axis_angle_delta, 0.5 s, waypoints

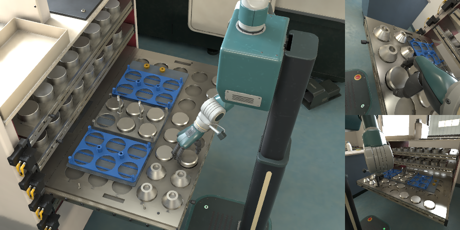R 211 -26 38, 1 1 -100, 74 68 1, 68, tips 15 6 125, 24 89 125, 6 88 125, -10 41 57, -22 41 52. Base. Camera -23 999 1394, 19 -66 -73, -96 -29 1

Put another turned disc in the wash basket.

position: 9.2 0.3 5.3; rotation: 0.01 0.00 -1.00 16.5; gripper: 5.3; thumb: 0.2 3.5 -0.6; index: -0.2 -1.8 -0.1; middle: 0.0 -1.6 -0.3; ring: -0.1 0.2 -0.1; little: 0.0 0.0 0.0
base: 0.0 0.0 0.0
